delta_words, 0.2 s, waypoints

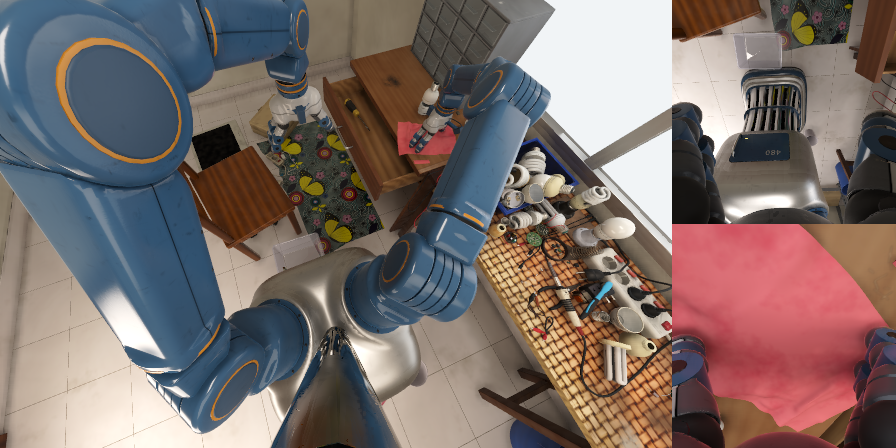R 349 658 606, -1 100 -1, -79 -1 -61, 115, tips 0 -72 115, 15 70 117, -16 70 117. L -84 426 404, 0 100 0, 93 0 36, 115, tips 0 72 116, 15 -71 117, -15 -71 117. Camera 813, 0 93 36, 100 0 0

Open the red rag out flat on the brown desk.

R down 7 away 2 tipnear 1 ccw 7 tipleft 1 close 13t500508503i501499500m500501500 L down 1 away 1 tipaway 0
